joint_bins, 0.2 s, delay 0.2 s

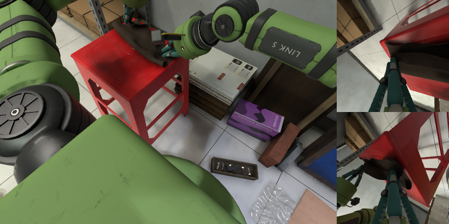R joints 97 -10 -93 77 -79 42 -95, 402 307 438, 0 71 -70, 1 -70 -71, 4. L joints 95 74 -82 102 65 -115 19, 432 504 454, -1 50 -87, 1 -87 -50, 4. Torso joints 119. Camera 101 43 771, 39 33 -86, 65 -76 0

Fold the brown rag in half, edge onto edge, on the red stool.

127 129 127 128 128 128 128 80 126 128 128 128 127 130 129 81 128
